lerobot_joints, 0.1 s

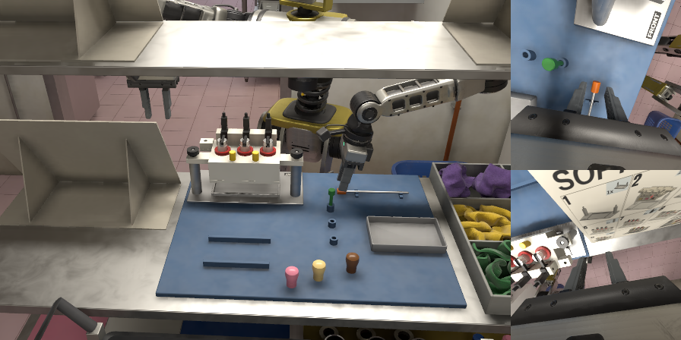R joints 119 37 -109 84 -67 92 23, 493 -205 1111, 0 0 -100, 34 -94 0, 36. L joints 101 67 -113 129 -93 67 -9, 346 218 932, 6 -16 -98, -94 -34 0, 34. Torso joints 433. Base. Camera 1380 448 1637, -77 -35 -54, -40 91 -2
{"right_j1.pos": 118.9, "right_j2.pos": 37.4, "right_j3.pos": -108.8, "right_j4.pos": 83.6, "right_j5.pos": -67.4, "right_j6.pos": 92.1, "right_j7.pos": 23.0, "right_grip.pos": 33, "left_j1.pos": 100.7, "left_j2.pos": 67.0, "left_j3.pos": -113.2, "left_j4.pos": 128.7, "left_j5.pos": -93.5, "left_j6.pos": 67.2, "left_j7.pos": -9.0, "left_grip.pos": 31, "t1.pos": 432.9, "forward.pos": 0.0, "left.pos": 0.0, "turn_left.pos": 0.0}

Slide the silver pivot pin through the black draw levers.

{"right_j1.pos": 118.9, "right_j2.pos": 37.4, "right_j3.pos": -108.8, "right_j4.pos": 83.6, "right_j5.pos": -67.4, "right_j6.pos": 92.1, "right_j7.pos": 22.9, "right_grip.pos": 33, "left_j1.pos": 99.7, "left_j2.pos": 66.6, "left_j3.pos": -113.6, "left_j4.pos": 128.6, "left_j5.pos": -94.7, "left_j6.pos": 66.2, "left_j7.pos": -8.5, "left_grip.pos": 31, "t1.pos": 432.9, "forward.pos": 0.0, "left.pos": 0.0, "turn_left.pos": 0.0}
